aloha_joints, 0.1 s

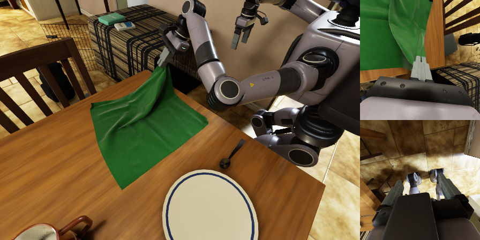R joints 103 6 -85 86 103 -97 81, 403 18 889, 0 0 -100, 0 -100 0, 94. L joints 74 63 -48 98 -124 109 95, 492 473 915, 33 36 -87, 93 -27 24, 2. Torso joints 208. Camera 39 888 1278, 42 -51 -75, -73 -68 6
[1.292, 1.105, -0.833, 1.705, -2.173, 1.903, 1.663, 0.02, 1.801, 0.101, -1.486, 1.494, 1.792, -1.693, 1.418, 1.00, 0.208]

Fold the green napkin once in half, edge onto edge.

[1.237, 1.209, -0.766, 1.867, -2.131, 1.920, 1.870, 0.05, 1.801, 0.101, -1.486, 1.495, 1.792, -1.693, 1.419, 1.00, 0.208]
